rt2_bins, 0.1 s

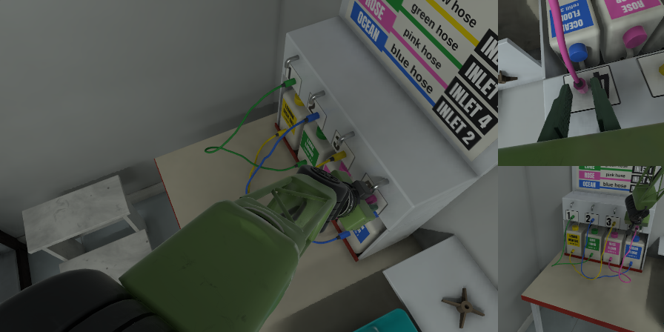R 940 -270 296, 51 -48 -72, 68 73 0, 29. Base. Camera 558 -154 1015, 44 19 -88, 39 -92 -1

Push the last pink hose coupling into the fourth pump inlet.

0 122 134 134 128 128 128 127 128 128 128
